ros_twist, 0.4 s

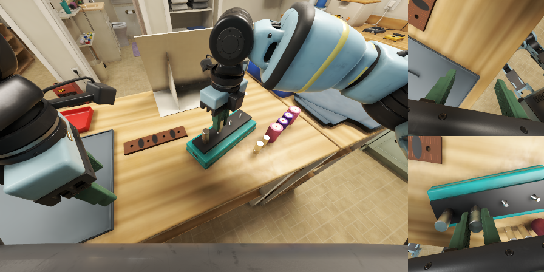R 494 -46 100, 0 1 -100, 69 -73 -1, 19. L 306 184 146, 0 0 -100, -75 -66 0, 66. Base. Head 0 51. Camera 216 0 381, 63 0 -77, 0 -100 0

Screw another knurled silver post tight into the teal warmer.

right_twist: {linear: {x: 0.001, y: 0.001, z: -0.026}, angular: {x: 0.00, y: 0.00, z: 0.00}}
right_gripper: {position: 0.013}
left_twist: {linear: {x: 0.000, y: 0.000, z: 0.000}, angular: {x: 0.00, y: 0.00, z: 0.00}}
left_gripper: {position: 0.066}
cmd_vel: {linear: {x: 0.000, y: 0.000}, angular: {z: 0.000}}
head: {pan: 0.00, tilt: 0.00}
